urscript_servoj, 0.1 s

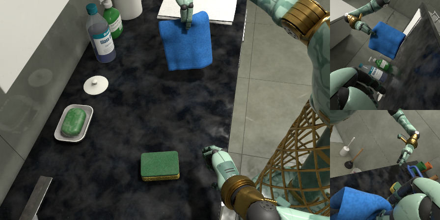R joints 146 93 74 78 -61 -116 -62, 268 -402 196, 0 0 -100, 41 91 0, 0, tips 12 43 104, 13 59 105, 5 39 53. L joints 81 20 100 66 -46 -57 -81, 440 -57 96, 11 -45 -89, 28 87 -41, 43, tips 13 -2 104, 13 -77 105, 6 -37 62. Torso joints 705. Camera 641 166 724, -26 -53 -81, -85 53 -7
servoj([2.5517, 1.6189, 1.2865, 1.3610, -1.0627, -2.0326, -1.0753]) # right
rq_move(255) # right
set_thumb([0.012, 0.043, 0.104]) # right
set_index([0.013, 0.059, 0.105]) # right
set_middle([0.005, 0.039, 0.053]) # right
servoj([1.4102, 0.3404, 1.7474, 1.1453, -0.8062, -0.9923, -1.4133]) # left
rq_move(120) # left
set_thumb([0.013, -0.002, 0.104]) # left
set_index([0.013, -0.077, 0.105]) # left
set_middle([0.006, -0.037, 0.062]) # left
set_torso([0.705])

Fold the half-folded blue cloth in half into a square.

servoj([2.3318, 1.6595, 1.4758, 1.4014, -1.0677, -1.9912, -1.0681]) # right
set_thumb([0.013, 0.050, 0.101]) # right
set_index([0.014, 0.050, 0.103]) # right
set_middle([0.005, 0.038, 0.053]) # right
servoj([1.3989, 0.3395, 1.7523, 1.1443, -0.8139, -0.9911, -1.4179]) # left
set_index([0.013, -0.078, 0.105]) # left
set_torso([0.709])
